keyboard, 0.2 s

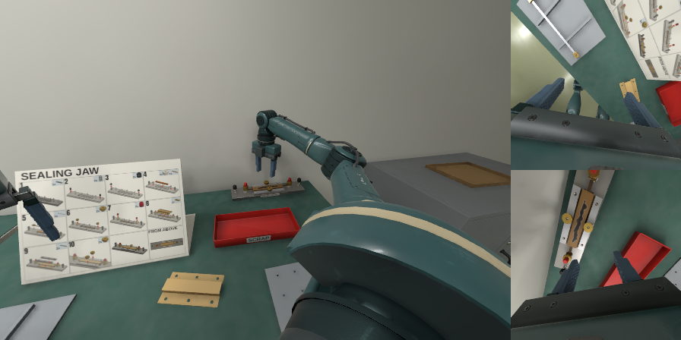R 42 331 619, 0 100 -1, 74 -1 -68, 62. L -378 224 156, 0 100 0, 63 0 78, 110. Base. Head -51 28. Camera 1312, 0 47 89, 100 0 0

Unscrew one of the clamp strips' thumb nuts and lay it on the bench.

R> d19 f30 w19 e21 x28
